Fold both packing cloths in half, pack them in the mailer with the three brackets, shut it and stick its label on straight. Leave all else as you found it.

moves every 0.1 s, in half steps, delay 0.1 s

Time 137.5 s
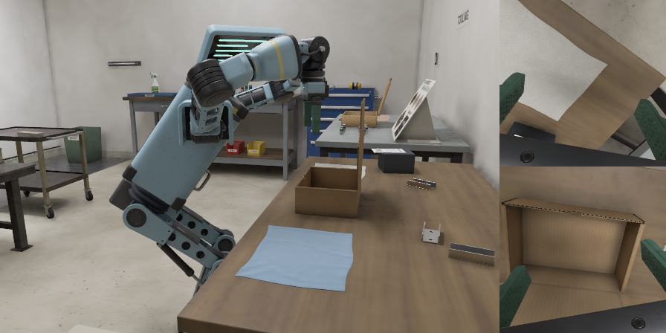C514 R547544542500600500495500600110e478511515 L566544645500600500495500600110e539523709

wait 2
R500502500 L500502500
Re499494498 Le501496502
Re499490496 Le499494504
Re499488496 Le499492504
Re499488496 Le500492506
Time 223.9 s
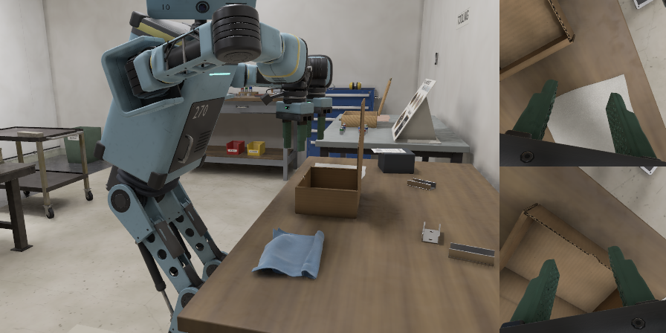C514 R534557534500600499447500585050e496485467 L556557580500600500447500585050e558512654

B500537500
B500536500
B500535500
B500534500
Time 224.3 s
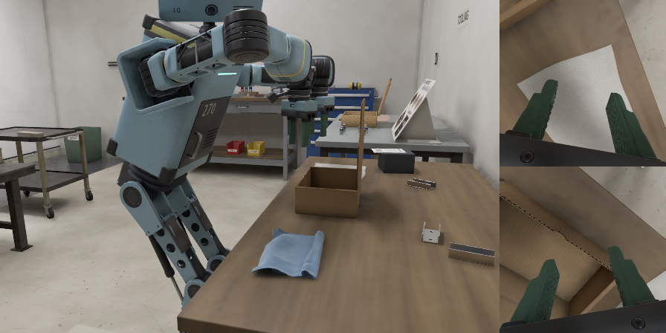C514 R539557549500600499447500585050e501485482 L561557595500600500447500585050e563512670

B501532500
B501530500
B500529500
B500527499
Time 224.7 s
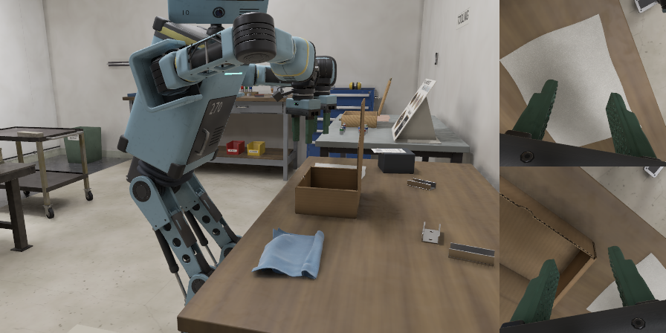C514 R544557562500600499447500585050e506485496 L565557608500600500447500585050e568512683

B500525499
B500523500
B500521500
B500519500
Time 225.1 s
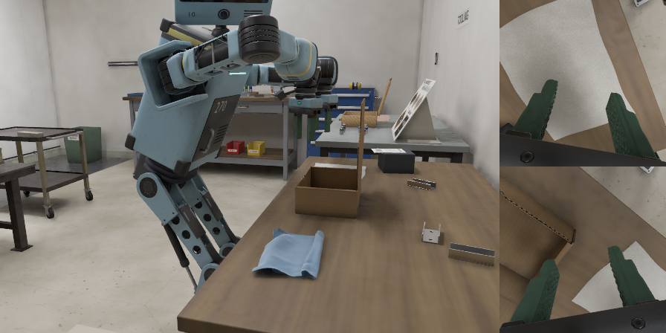C514 R547557572500600499447500585050e509485506 L569557618500600500447500585050e571512694

L500500500 B500516500
B500514500
B500511500
B500509500
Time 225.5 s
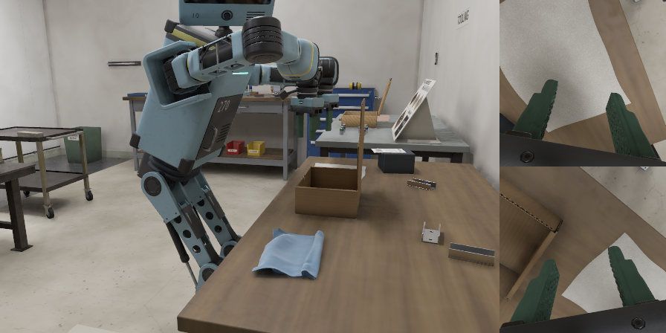C514 R549557579500600499447500585050e511485513 L571557624500600500447500585050e574512701

B500506500
B500504500
hold
hold
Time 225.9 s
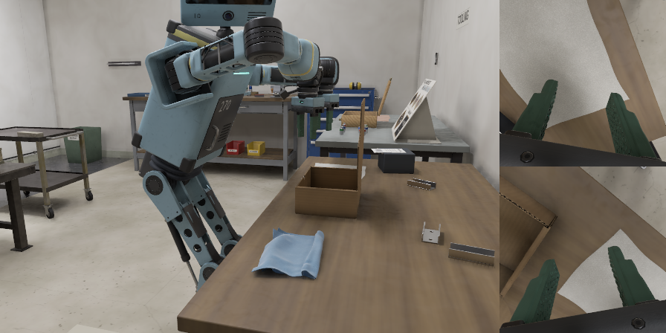C514 R550557581500600499447500585050e512485516 L571557627500600500447500585050e574512703

R499500503 L504500499
R497504516500508500500 L520504495500508500500
R497508535500516500500 L542508492500516500500
R499516553500524500500 L563516486500524500500
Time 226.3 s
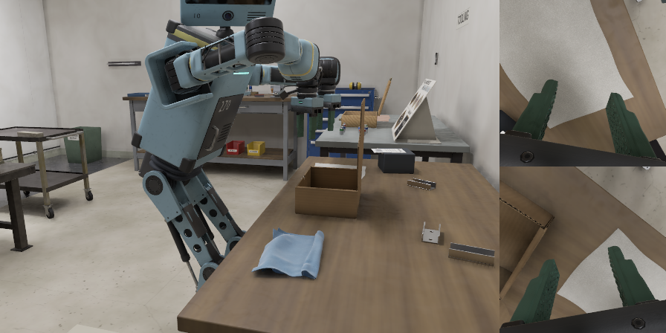C514 R549558583500600499451500587050e513485517 L574558626500600500451500587050e575512703

R502522565502530499500 L574522483500530500500
R503526569502534499500 L574526481499534498500
R506526566500534500500e539508558 L566526481499536498500
R512526564500534500500e536506560 L554528483499536498500
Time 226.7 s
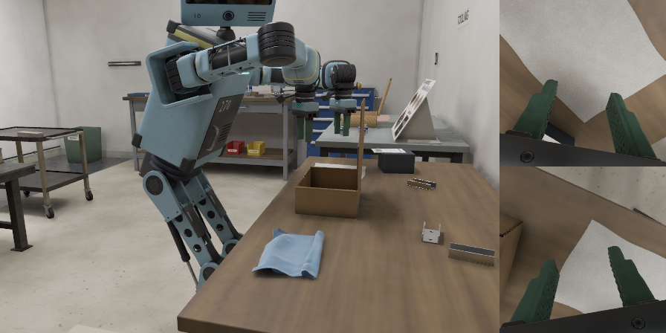C514 R550563597500600500472500596050e521487526 L590563622500600500472500596050e575513699

R517528562502534499500e531510559 L545530484499534498500
R524530564501534497500e531514563 L538528482499534498500
R527538565500534500500 L531538481500534500500
R531540563500534500500 L524540479500534500500
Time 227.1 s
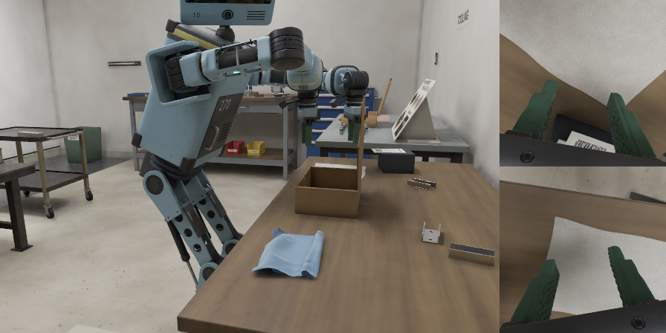C514 R554569611500600500497500600050e529489540 L599570618500600500498500600050e575514692

R534540560502534499500 L521538476499534498500
R530546551502534499500 L514548480499534498500
R528550543502534499500 L510554482499534498500
R524564532499528498500e511542545 L505564485500528500500
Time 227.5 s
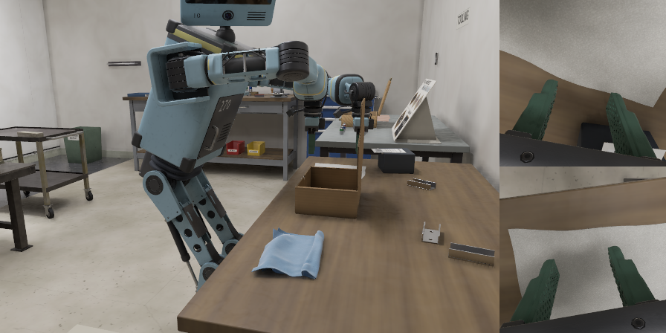C514 R561579623500600500523500597050e534497554 L603579614500600500523500597050e574519686

R519574519499520498500e509546537 L503572490500520500500
R512564511502512499500e504538524 L500562494500512500500
R506544504502506499500 L499542496499506498500
R501522502 L499522498499504498500
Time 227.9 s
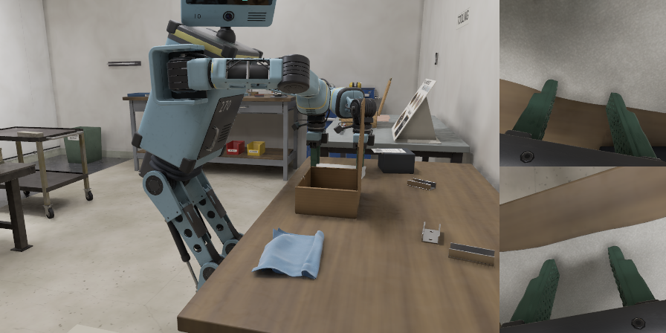C514 R565592627500600500536500593050e536506562 L603592612500600500536500593050e573525682

R498508501 L498510501
hold
R500500500
hold
R503506501500502500500 L502506499
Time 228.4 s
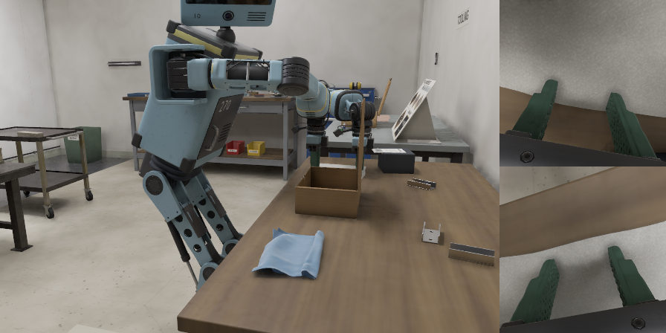C514 R565594627500600501537499593050e536508562 L603595612500600500538500593050e572527681

R505512502 L502512499501498502500
R503512501498500501500 L500512500
R500508500 L500508500
R500506500 L500508500
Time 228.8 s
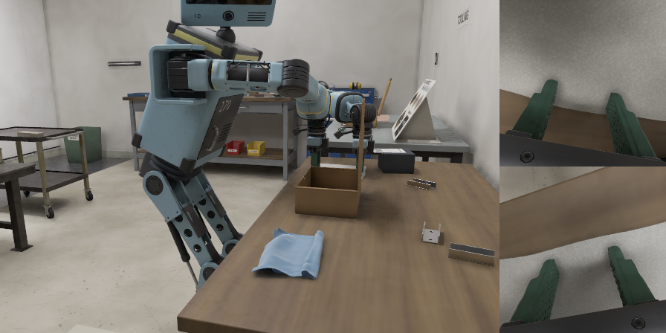C514 R565596627500600500537500593050e536509563 L603597612499600500537500593050e572527681

R502506499500500500493 L500508500500500500493
hold
R500504500 L500508500
R500506500
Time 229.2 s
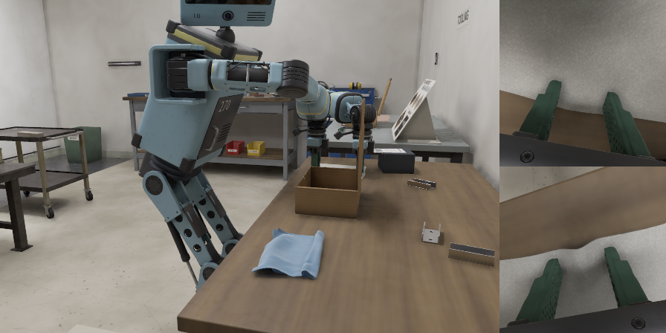C514 R565597627500600500537500593043e536510564 L603597611500600500537500593043e572528680

hold
hold
hold
hold
hold
L501506502
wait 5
L500508500
hold
hold
hold
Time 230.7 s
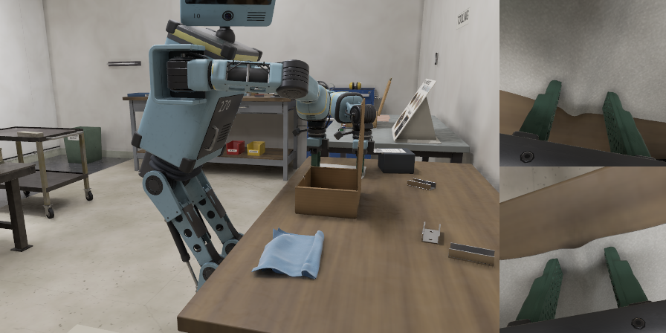C514 R565597627500600500537500593043e536510564 L603597611500600500537500593043e572528680

hold
hold
hold
L501506502
hold
hold
L501508502
hold
hold
hold
hold
hold
hold
hold
hold
R499508498
hold
R499506498
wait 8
R500508500
hold
R499506498
hold
hold
R499506498500500500491 L501508502502500499492
hold
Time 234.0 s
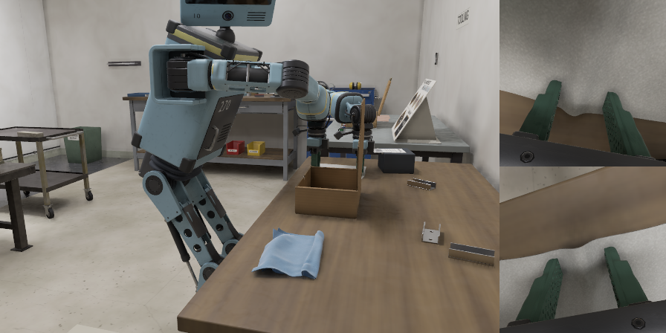C514 R565597627500600500537500593041e536510564 L603597611500600500537500593041e572528680

L498508501
hold
R500508500500500500493 L499508503501500502493
hold
R500506500
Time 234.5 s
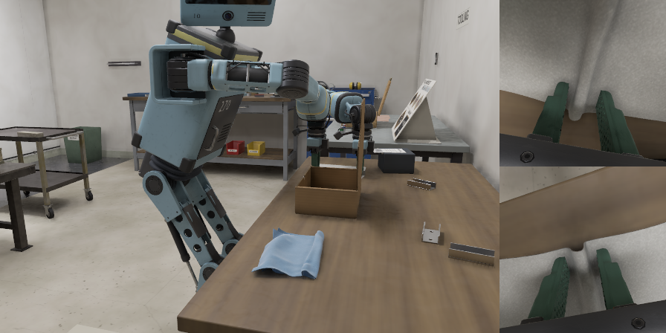C514 R565597627500600500537500593028e536510563 L603597611500600500537500593028e572528680

hold
R500506500500500500493 L501508502500500500492
hold
hold
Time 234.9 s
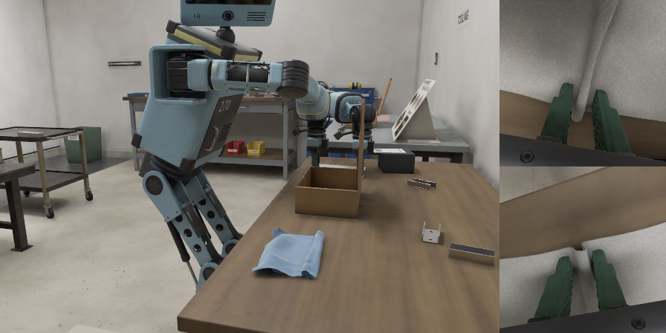C514 R565597627500600500537500593021e536510563 L603597611500600500537500593020e572528680

hold
R500506500500500500492 L499508503501500502493
hold
hold
hold
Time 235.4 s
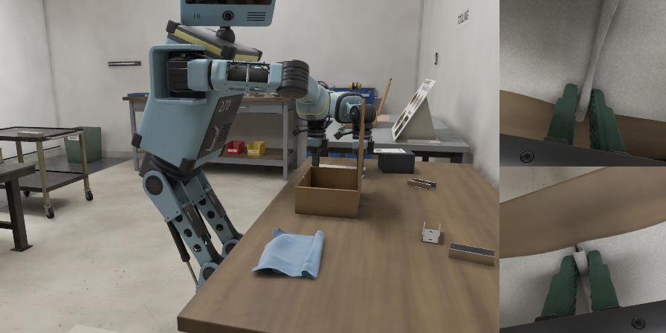C514 R565597627500600500537500593013e536510563 L603597611500600500537500593014e572528680

R501506497500500500495 L501508502502500499494
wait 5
R500508500
hold
R499506498
hold
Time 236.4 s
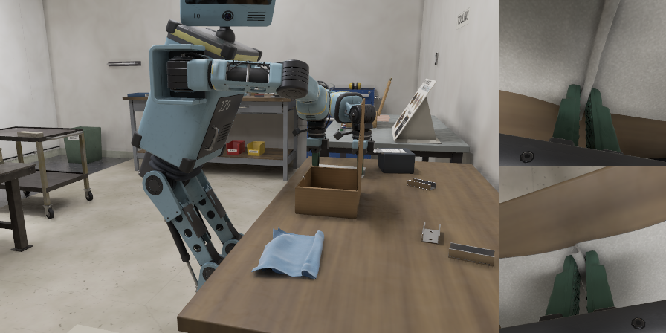C514 R565597627500600500537500593008e536510563 L603597611500600500537500593008e572528680

hold
hold
hold
hold
hold
hold
hold
hold
hold
hold
hold
hold
R502508499
hold
R499506498
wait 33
L501506502
R501504497 L501504502
hold
hold
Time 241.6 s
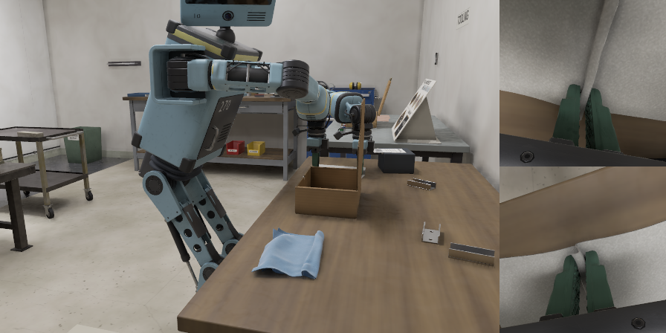C514 R565597627500600500537500593008e536510563 L603597611500600500537500593008e572528680

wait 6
R500502500 L501502502
R502500499 L501500502
R502498499
L498498501
R500498500
R498498501
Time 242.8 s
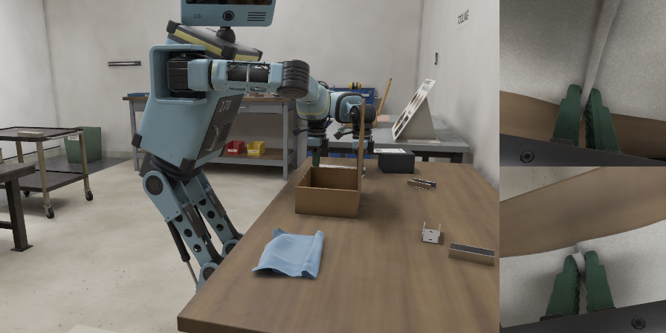C514 R566597627500600500537500593008e536510563 L603597612500600501537499593007e572528681

hold
R500498500 L500500500
hold
hold
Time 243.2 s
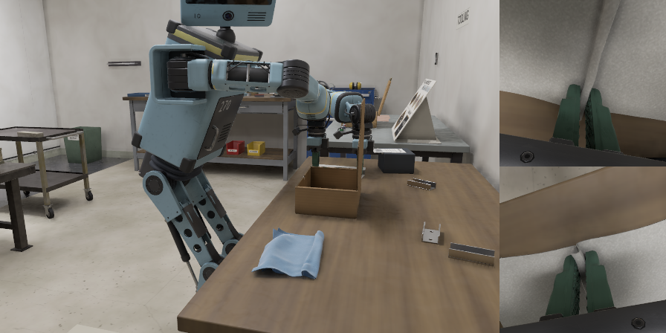C514 R565596627500600500537500593008e536510563 L603597612500600501537499593007e572527681

L500500500
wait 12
R500500500500500500497 L500500500500500500497
hold
hold
hold
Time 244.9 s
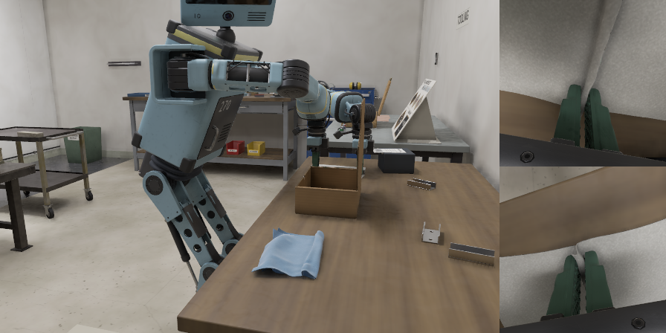C514 R565596627500600500537500593007e536510563 L603596612500600501537499593006e572527681

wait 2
R500484500 L500482500
R500464500 L500464500
R500446500 L500444500498502501500
R500438500 L497434499
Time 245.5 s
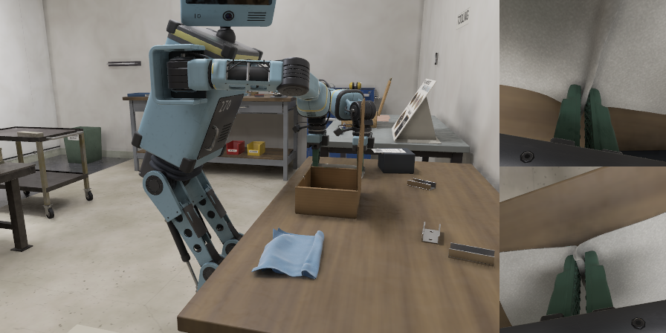C514 R566592627500600500537500593007e536507562 L603593612500600501537499593006e573525681

R500432500500498500500e497454492 L500428500500498500500
R499432498500494500500 L501430502501492502500
R497432491500488500500 L504430505500486500500
R494436483501482502500 L505434509500482500500
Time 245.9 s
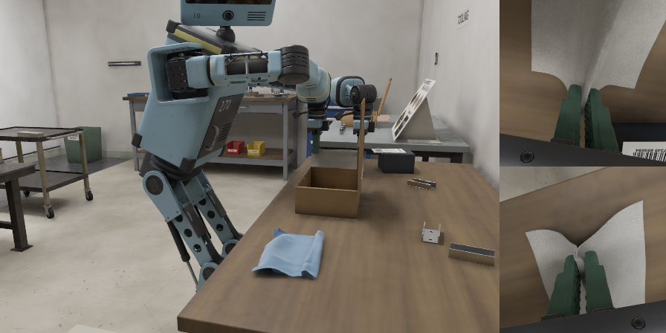C514 R566578627501600500535500594007e535498560 L603578612500600500535500594006e574518683

R496446476498476501500 L507444513500478500500
R497460473498472501500 L505460515498472501500
R499476473498470501500 L505478515498470501500
R502488470496470501500 L507488514498470501500
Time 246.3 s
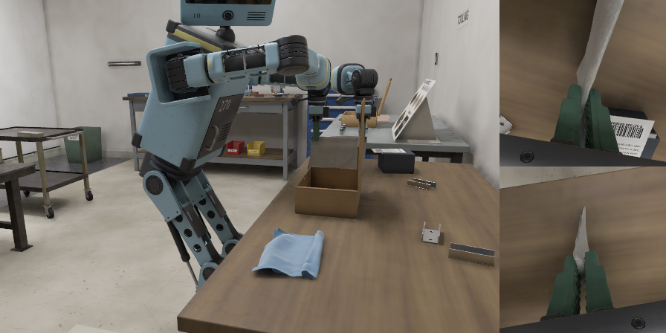C514 R564566622500600500519500598007e534492554 L604566614500600499519501598006e575513686

R501494468496470499500e493486479 L505492513496470499500
R502494470496470499500e493488481 L501494516496470499500
R506494468496470499500 L500496517496470499500
R508494468496470499500 L501498515498470501500
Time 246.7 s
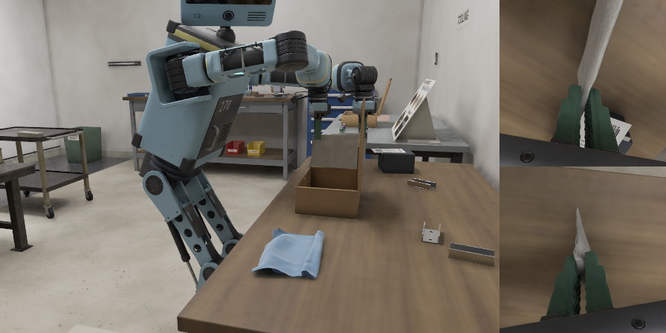C514 R565564616501600497496503600007e532490550 L605564618501600497496503600006e575512691

R508496468496470499500 L502498512498470501500
R508496468496470499500 L502498512496470499500
R510498469496470499500 L500498511496470499500
R511498471496470499500 L496498508496470499500
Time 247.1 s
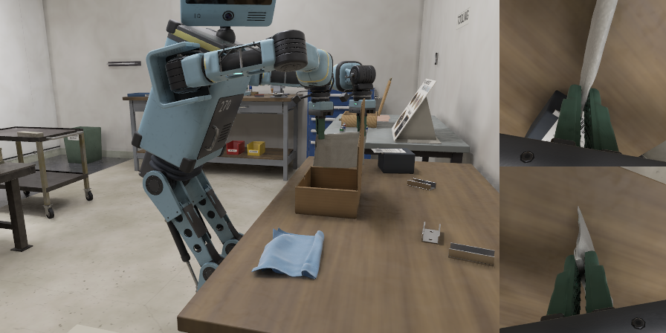C514 R566563609502600494474506596007e531490545 L606563621502600494473506596006e575513695

R511500471496470501500 L498500507497470499500
R512498473496470499500e492492484 L498500505497470499500
R514498474497470497497 L495500504497470497497
R516498473496470495500 L495500504496470495500
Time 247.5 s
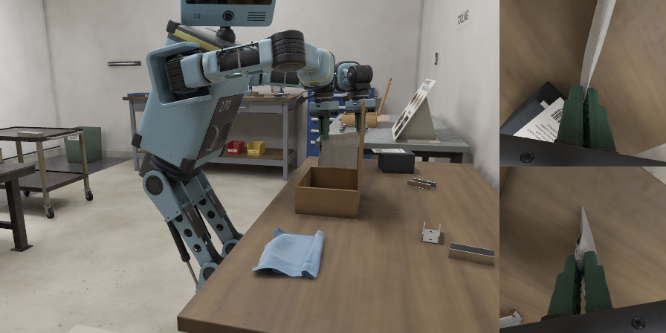C514 R569563602504600492452509587006e530490541 L605563622504600493452508588003e575514698

R517502475496470495500 L494500502494470496500
R517502475494472496500 L492500501494470496504
R519502474494472494500 L492500503495470493500
R521500476495470493500 L492500503495470493500
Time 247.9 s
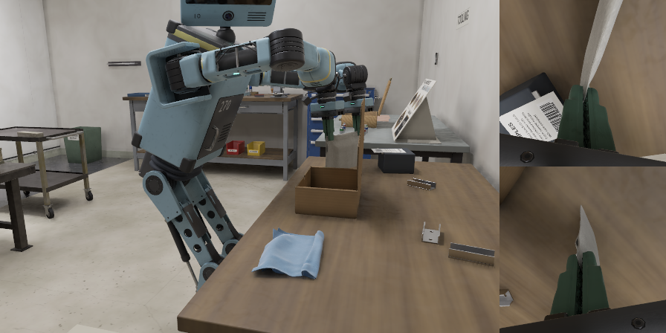C514 R572563597509599490434513574003e528490538 L604563623509599490434513574002e575514701

R522500478495470493500 L491500503496470495500
R524500477496470495500 L489500504496472495500
R524502477496470495500e494496489 L489502504496472495500
R526502478495470493500 L489504504496470495500
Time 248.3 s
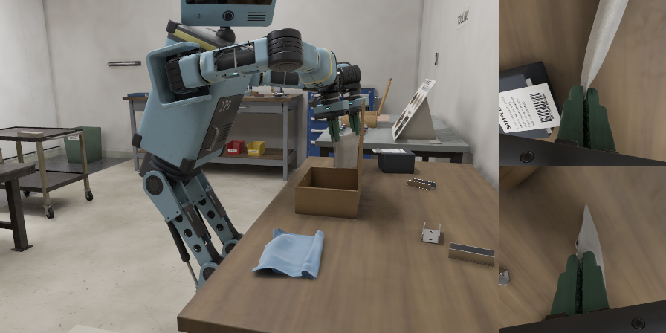C514 R577563592516598490420519557003e527490535 L602563623516598490420519557002e574515703

R526500478495470493500 L486502503496470495500
R526502478496472495500 L484502503496472495500
R522502484496478495500 L488502502496478495500
R514502491497484497500 L492502501497484497500
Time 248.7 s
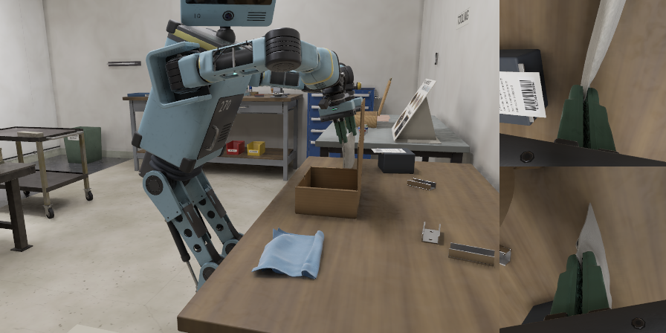C514 R583563587522597491410524537003e525490532 L599563624522597491410524538002e574516705

R507502495
R503500497 L498500501500498500500
hold
hold
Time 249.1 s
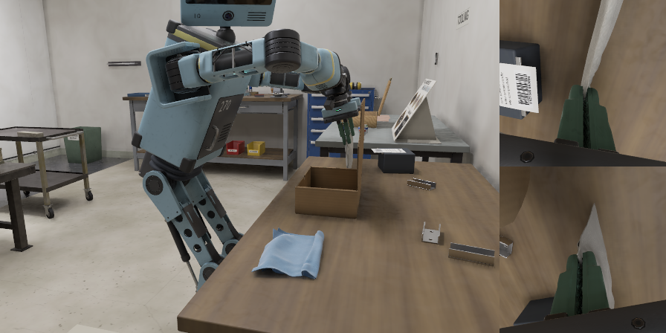C514 R585564585524597491408526531003e525491531 L598563624524597491408526531002e574517705

hold
hold
hold
hold
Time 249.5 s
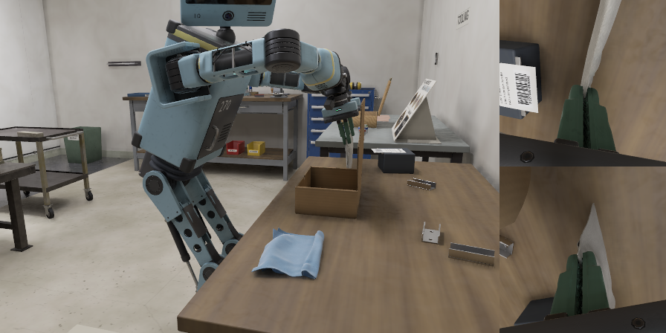C514 R585564585524597491408526531003e525491531 L598563624524597491408525531002e574517705

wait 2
R498512501497500492500 L497512499498498494500
R494524502495498487500 L493524498497498486500
R487536505493498481500 L485538501495500480500
R479540507494500477500e499504498 L479544505491500475500
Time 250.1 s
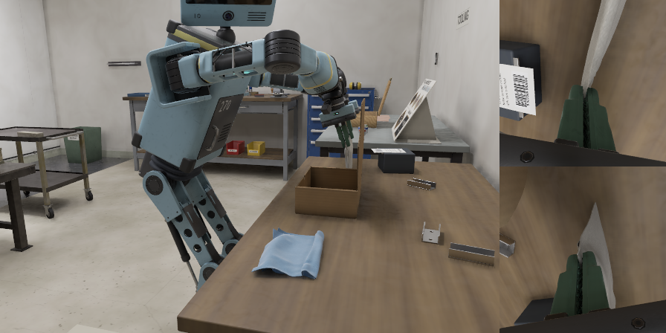C514 R584567585531595489410533529003e525491531 L597567624531595490410532530002e573518706

R470542511494500477500 L472544510491500475500
R464538513495500479500 L465538510492500477500
R462538511493500479500 L463538511493500481500
R463536511493500479500 L463538511493500481500
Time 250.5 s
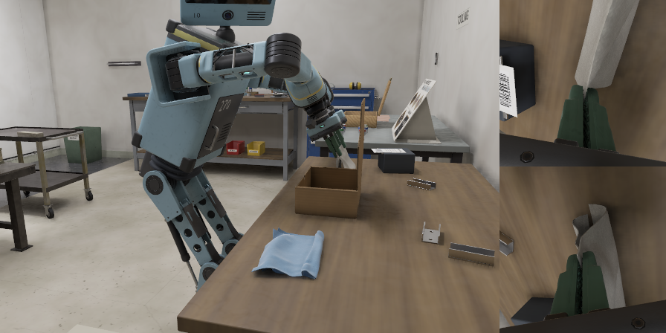C514 R577576588546587485417549528003e525494531 L590576626546587485417549527002e571524711

R464536513493500481500 L464538513495500480500
R464538513494500483500 L462538513495500480500
R465538510494500483500 L464536513493500481500
R467538509494500483500 L463536511494500483500e489530504
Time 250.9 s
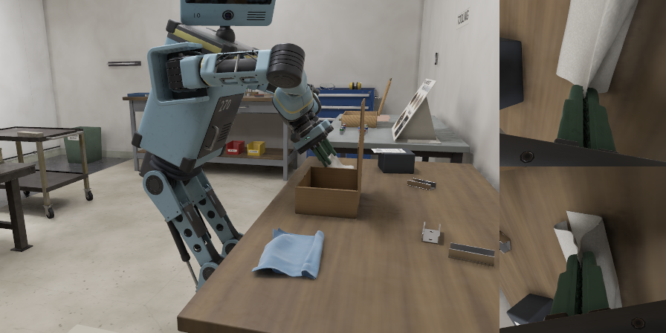C514 R569584590558579481425561525003e528500534 L582584629558579481425561525002e568532714

R469530509495500487500e512532523 L467528509495500487500e495518498
R471524508497500491500e509524520 L470522506497500492500e518474479
R475520509497500492500e507522519 L470520506498500494500e539424453
R477518508498500494500 L475516507500500494500e541410435
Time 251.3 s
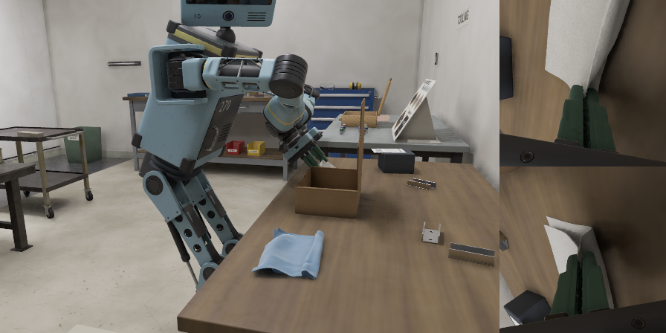C514 R563590592565573478431568523003e530507539 L575590631565573478431569522002e568534713

R479514505498500494500 L480514509501500496500e531420432
R483510506 L488510508e519448451
L496504506500498500500e507478478
hold
